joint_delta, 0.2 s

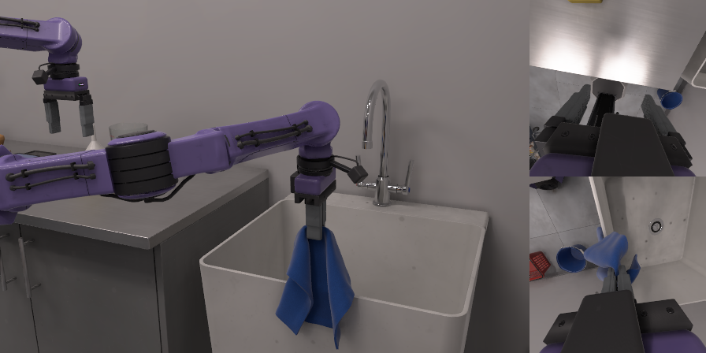R joints 129 75 47 56 68 107 33, 467 -675 972, 6 0 -100, 100 0 6, 7. L joints 150 -12 39 68 20 -98 71, 487 -48 1123, 0 0 -100, 0 -100 0, 94. Torso joints 705. Camera -438 -1007 1362, 86 42 -28, 43 -90 -1

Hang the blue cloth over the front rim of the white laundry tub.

R449490523484558427529501 L499500500499500499500500
